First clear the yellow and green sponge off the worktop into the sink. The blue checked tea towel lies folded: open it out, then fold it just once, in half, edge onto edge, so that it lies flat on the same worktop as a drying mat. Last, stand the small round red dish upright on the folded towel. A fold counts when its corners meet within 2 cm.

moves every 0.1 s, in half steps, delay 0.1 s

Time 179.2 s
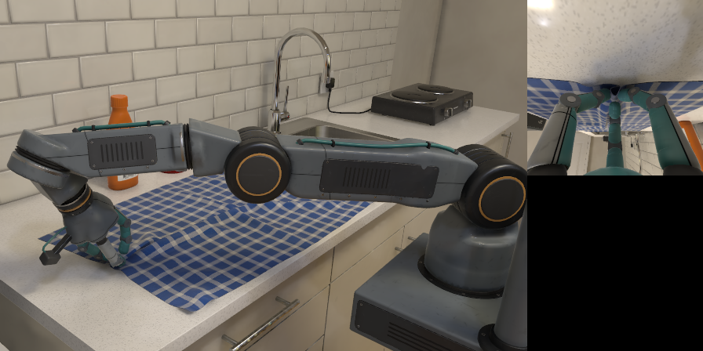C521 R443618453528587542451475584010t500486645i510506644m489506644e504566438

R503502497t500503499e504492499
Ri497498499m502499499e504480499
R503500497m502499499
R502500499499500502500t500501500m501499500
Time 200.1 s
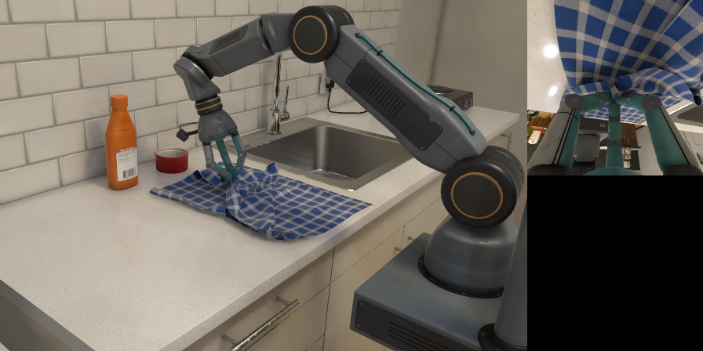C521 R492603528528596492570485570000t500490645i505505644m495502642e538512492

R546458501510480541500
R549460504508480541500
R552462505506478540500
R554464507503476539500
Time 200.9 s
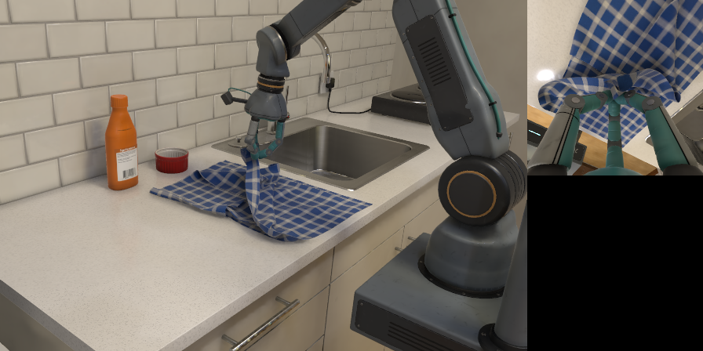C521 R507591529485599500552507585000t500490645i505505644m495502642e566489483

R564478512496470537500
R564484512496470535500
R564488512494470535500
R566494512493470533500
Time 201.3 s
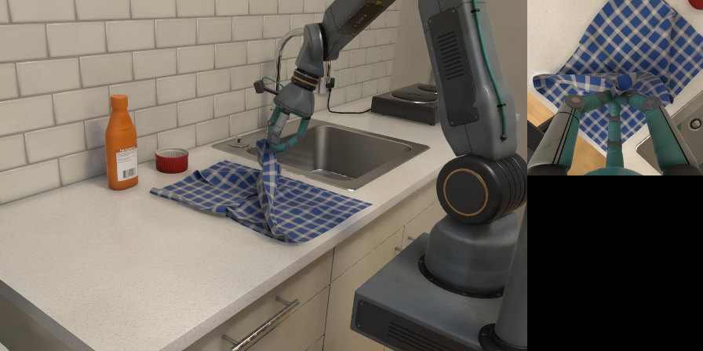C521 R517587530465593495534518592000t500490645i505505644m495502642e578484482

R566500512491470534500
R566508512489470534500
R566516512488470535500
R568522511487470533500
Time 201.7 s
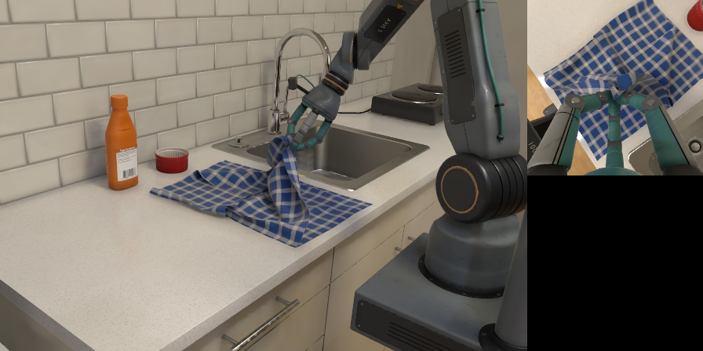C521 R529587532447583481510528595000t500490645i505505644m495502642e587485489

R568530511487470533500
R568538511484470532500
R570544510482470530500
R571548508480470531500
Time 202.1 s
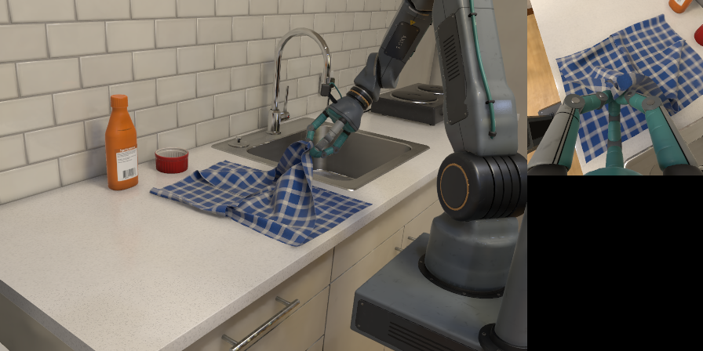C521 R539591533437571467490535593000t500490645i505505644m495502642e591490500

R571550508479470529500
R571554508479470529500
R573556507478470525500
R575558505476470526500
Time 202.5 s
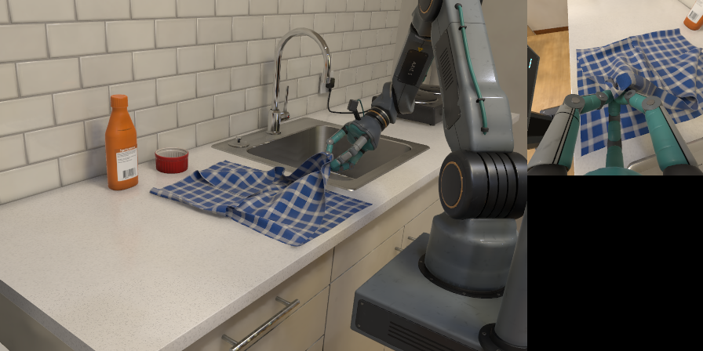C521 R553600534434552446465542584000t500490644i505505644m495502642e598507522

R578562504474470525500
R576564502475472522500
R554548500484480515500
R527524498492488507500
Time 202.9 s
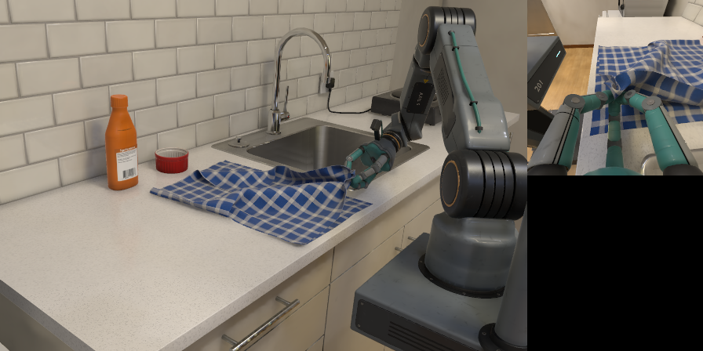C521 R566611534438534429446546570000t500490644i505505644m495502642e604526536

R508506498
hold
hold
hold
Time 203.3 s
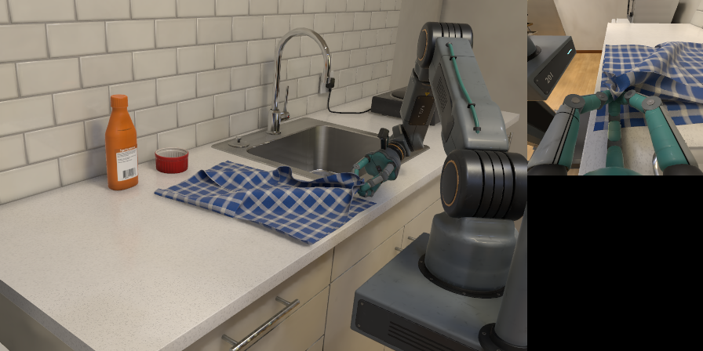C521 R568613534440531426442547567000t500490644i505505644m495502642e605527537

hold
hold
R497498497
hold
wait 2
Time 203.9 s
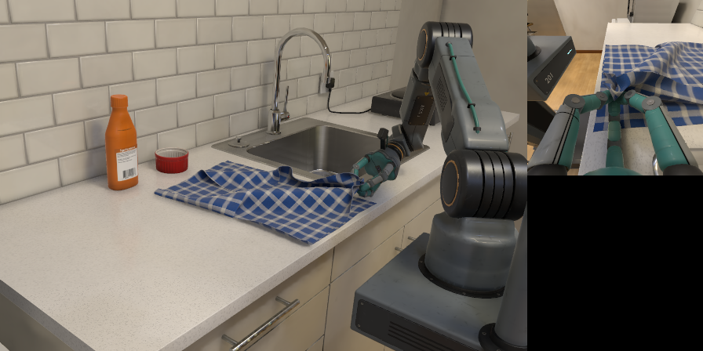C521 R568612534440531426442547567000t500490644i505505644m494501642e604527537

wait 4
R501496498495512506500
R503494495491524511500
R504494493488534516500
R504492493488536516500
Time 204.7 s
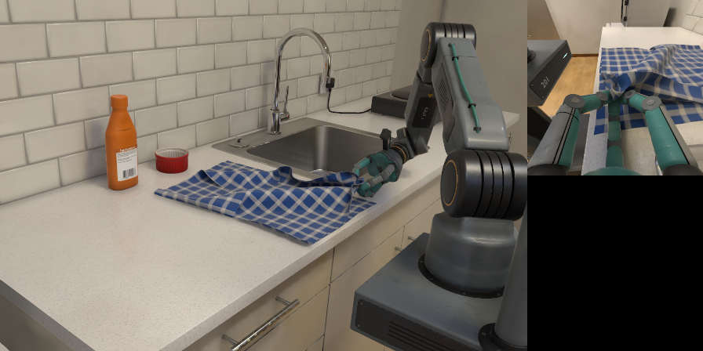C521 R568612534431525432447547571000t500490644i505505644m494501642e608528537

R502492493488536516500
R502492493486536517500
R502494491486536517500
R502494491486536515500
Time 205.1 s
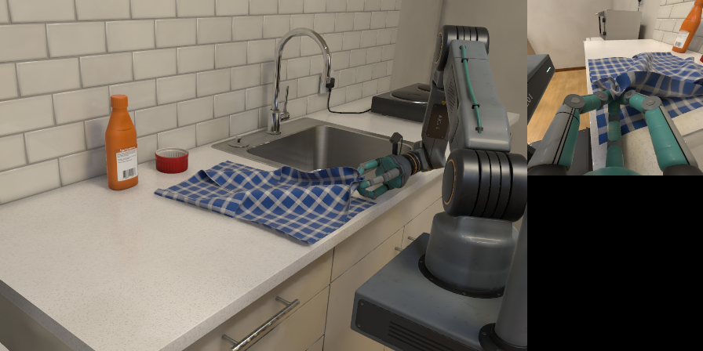C521 R568610533416513447459548577000t500490644i505505644m494501642e616529537

R502492493490526509500t500504498i496496497m504500498
R501492498t500494501i507502501m494506502
R500494500t500488502i514506503m487510504
R500496500t500491502i512505503m489508504
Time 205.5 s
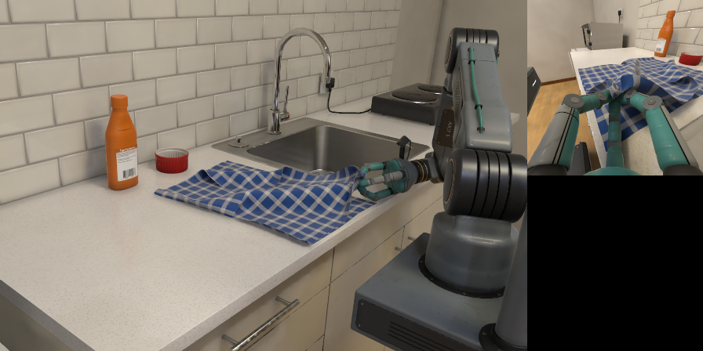C521 R568609533410507457466550580004t500487645i508505644m492504643e619530536

R512496507t500491501i511506502m489506502
R529494512m491505502
R541494519i503502500m491505501
R544492520t500495500i505503500m489506501
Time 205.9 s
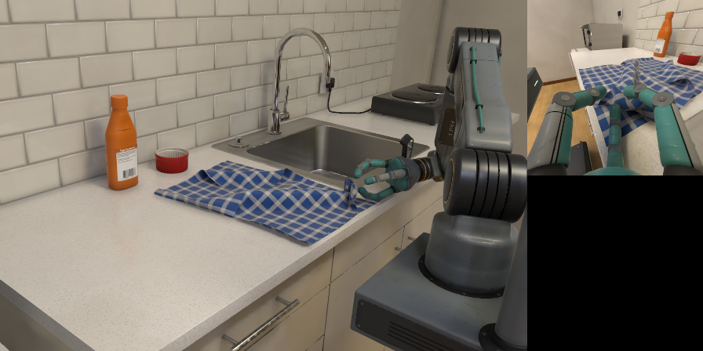C521 R571608534410507457466550580029t500476646i520511646m482510646e621529536

R537482518504500493500t500488500i510506500m482510500
R529472514510500484500m482510499
R519458509513500475500t500493500m484509499
R512448505516500468500m498502500
